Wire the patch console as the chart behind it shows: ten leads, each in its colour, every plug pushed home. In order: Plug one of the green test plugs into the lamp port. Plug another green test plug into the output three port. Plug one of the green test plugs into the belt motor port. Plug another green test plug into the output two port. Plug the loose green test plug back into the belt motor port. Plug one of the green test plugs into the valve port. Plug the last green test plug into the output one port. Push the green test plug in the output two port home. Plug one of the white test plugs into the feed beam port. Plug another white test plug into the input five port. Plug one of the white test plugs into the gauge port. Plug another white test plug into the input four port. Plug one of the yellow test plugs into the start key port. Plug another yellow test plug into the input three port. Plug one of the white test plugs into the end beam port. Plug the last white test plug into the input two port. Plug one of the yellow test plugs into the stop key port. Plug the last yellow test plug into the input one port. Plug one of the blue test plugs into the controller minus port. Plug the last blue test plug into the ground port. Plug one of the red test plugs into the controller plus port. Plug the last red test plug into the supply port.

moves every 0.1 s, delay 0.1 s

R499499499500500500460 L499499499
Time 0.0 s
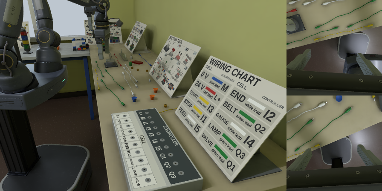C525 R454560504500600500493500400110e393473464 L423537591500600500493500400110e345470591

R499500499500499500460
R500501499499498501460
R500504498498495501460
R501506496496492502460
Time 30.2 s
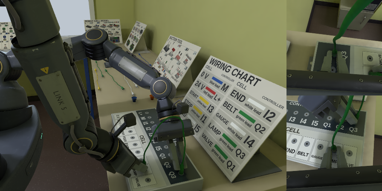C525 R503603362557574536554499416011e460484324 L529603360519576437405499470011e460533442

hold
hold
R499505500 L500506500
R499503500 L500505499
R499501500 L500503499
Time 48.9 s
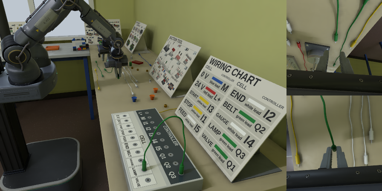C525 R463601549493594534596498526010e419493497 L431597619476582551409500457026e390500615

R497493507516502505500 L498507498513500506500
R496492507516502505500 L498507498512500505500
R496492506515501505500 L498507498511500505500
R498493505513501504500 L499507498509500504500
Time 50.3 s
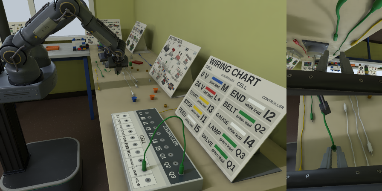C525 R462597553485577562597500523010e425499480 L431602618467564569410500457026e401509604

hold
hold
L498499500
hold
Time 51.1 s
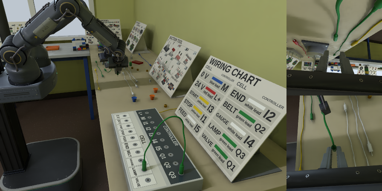C525 R462597554485577562597500523010e425499480 L431602619467564569410500457029e401509604

L496514506500500499495
L495515506
L495515506
L495515505500501500505
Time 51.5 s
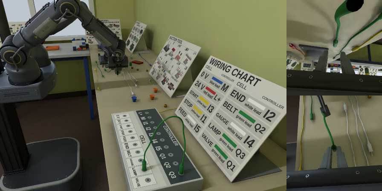C525 R462597554485577562597500523010e425499480 L429609622467564569410500457024e402513605

L496512503
L497509501
L498507500
L499504500
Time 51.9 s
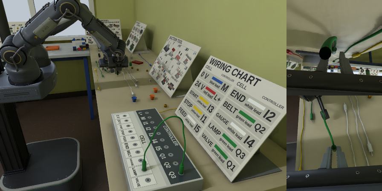C525 R462597554485577562597500523010e425499480 L428614622468564570409500458024e403515605

hold
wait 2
L499500500500500500476
Le500503504
hold
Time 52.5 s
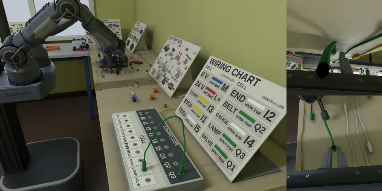C525 R462597554485577562597500523010e425499480 L428614622468564570409500458024e403516605

hold
L499499500
hold
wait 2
L500497500
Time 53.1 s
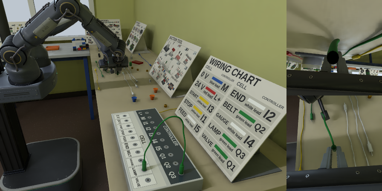C525 R462597554485577562597500523010e425499480 L428614622468564570409500458011e403516606

R498499500 L500494500
R498497500500502500500 L500489498
R497495499500504500500 L500486497499500500500
R496493499500507500500 L503483495498500499500
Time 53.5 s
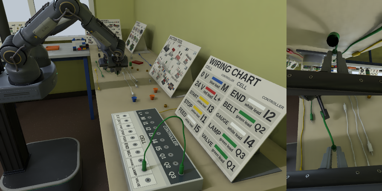C525 R462597554486577563598500521010e424499480 L429611622468564569409500458011e403515606

R495491499500510500500 L506481492496500498500
R494489499500512500500 L511479488493500497500
R492488499500514500500e485483498 L515478484491500496500
R493487500500515499500 L519481481488501496500
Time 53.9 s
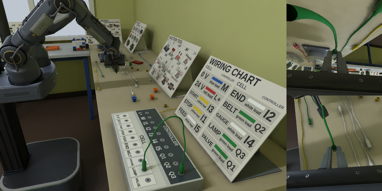C525 R460593553496577564600501506010e421494478 L432603618470570564409500458011e400509607

R493487500500515499500 L522483478486501495500
R494487500500516500500 L524484476484501494500
R494487499500516500500 L524484475484501493500
R494487498500515500500 L524484476483501493500
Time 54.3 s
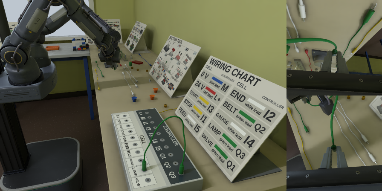C525 R457588553512577563598500481010e412485477 L443596608478586547409498460011e396504609

R494487497500515500500 L525484476483501493500
R495487497500515500500 L526484476483501494500
R495487498500515500500 L525484476484501494500
R494487498500515500500 L525483474484501493500e501505508
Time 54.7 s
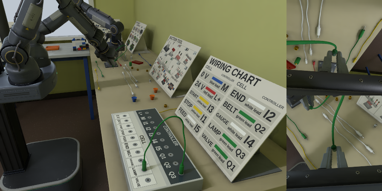C525 R455582552525577559592500460010e405480477 L454589598486596525408497461011e395504612

R493487498500516500500 L524482473483502493500
R493487498500516500500 L521484474483501493500
R493487498500515500500 L518486474484501493500
R493486498500515500500 L517486472484501493500
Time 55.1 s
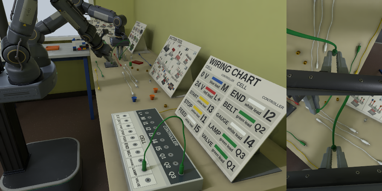C525 R453577551538577552580500441010e396473482 L464583587496600502407498464011e395506614

R493486498500515500500 L515487471483501494500
R493487498500515499500 L512489471483501494500
R493487497499515500500 L509490471483501493500
R493487497499514500500 L507489470483501493500
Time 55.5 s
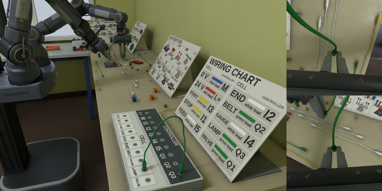C525 R450572550548577542565500424010e382467493 L469578574505597478406498466011e395508617

R494488499500512499500 L506488471484501493500
R496492498500509499500e472500526 L507488470483501493500
R498495498500506500500 L508488471483501494500
R498497499 L508489473485501494500
